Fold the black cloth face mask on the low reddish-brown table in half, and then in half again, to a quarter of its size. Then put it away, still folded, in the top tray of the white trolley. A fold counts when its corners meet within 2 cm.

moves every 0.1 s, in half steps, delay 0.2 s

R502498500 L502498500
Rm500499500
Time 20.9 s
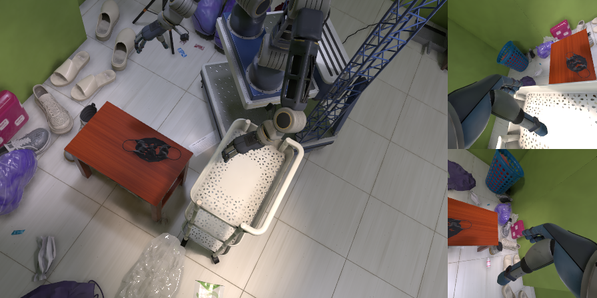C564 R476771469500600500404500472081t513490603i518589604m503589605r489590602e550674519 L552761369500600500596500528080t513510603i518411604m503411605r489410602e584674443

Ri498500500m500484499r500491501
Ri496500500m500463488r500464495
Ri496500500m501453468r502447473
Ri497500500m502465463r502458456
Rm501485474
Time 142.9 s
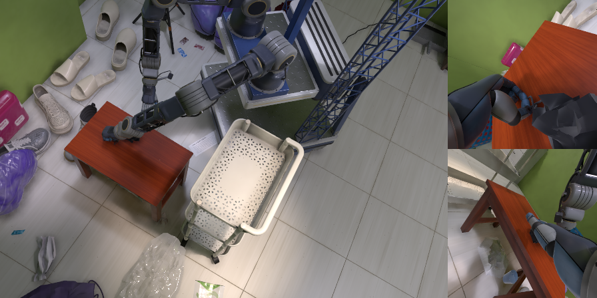C564 R475864460504598482491483402025t546587562i522621581m504629586r485622582e483745514 L436872423497599490594500466000t514467591i516458592m505463561r492466554e515764416

L500498500r500500498
Lm500500497r500500498
Lr500500498
Li501506496m500500497r500500498
L500494498500502500500t501491495i502509495r500499498
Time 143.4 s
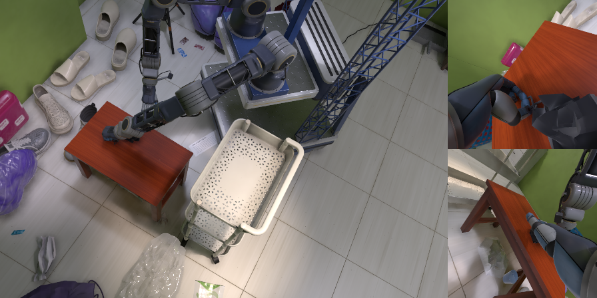C564 R475864460504598482491483402025t546587562i522621581m504629586r485622582e483745514 L436872423497599490594500466000t514467591i516457592m505463557r492466551e515764416

L499492496500506500500t501490494i502509494m500500498
L498492489500512500500m500499498r500499498
L499494485500516500500t502491495i502508495
L500496482501520502500t501494497i501505497r500499499
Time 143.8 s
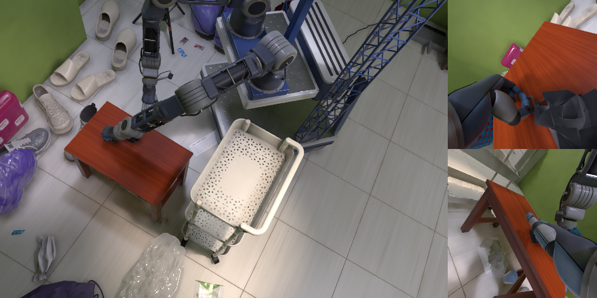C564 R475864460504598482491483402025t546587562i522621581m504629586r485622582e483745514 L436871421496599490592500462000t514467591i516458592m505463554r492465548e514763418

L502498482500522500500t501495497
L502500484500518500500m500500501
L500500490500512500500r500500501
L501500494500506500500
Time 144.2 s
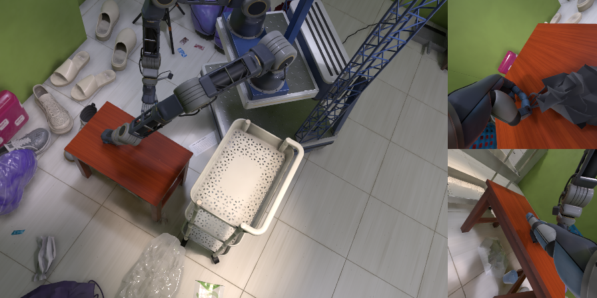C564 R475864460504598482491483402025t546587562i522621581m504629586r485622582e483745514 L436871418495599491586500449000t514468591i516458592m505462553r492464547e513765419

hold
hold
L502496500
R499500498
R491504487496494501500
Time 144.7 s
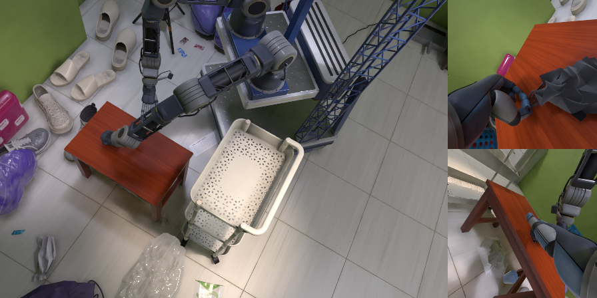C564 R475864460504598482491483402025t546587562i522621581m504629586r485622582e483745514 L436871417494599491584500446000t514468591i516458592m505462554r492464548e513766419

R479506474492488500500
R468510461490484500500
R462512452488482499500
R460514451488480499500
